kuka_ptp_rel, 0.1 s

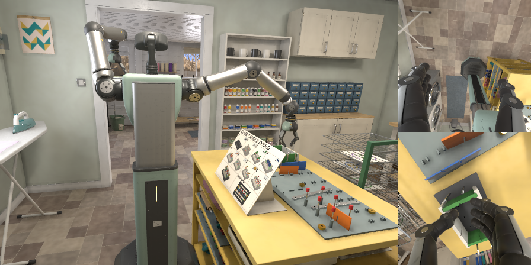R joints 39 124 -107 71 -34 41 -12, -53 -825 985, -2 -1 -100, 39 92 -2, 22, tips 0 -21 145, 23 19 146, 0 19 146, -23 19 146. L joints 159 14 -146 82 -83 67 -144, 509 228 1363, 0 0 -100, 0 -100 0, 126, tips 0 76 145, 23 -74 147, 0 -74 147, -23 -74 147. Torso joints 785. Base. Camera -1301 58 1432, 94 -23 -26, -23 -97 3

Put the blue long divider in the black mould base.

R: PTP_REL {A1 3.03, A2 0.50, A3 -1.60, A4 -1.47, A5 -2.09, A6 0.00, A7 5.97}
R: GRIP(22.7)
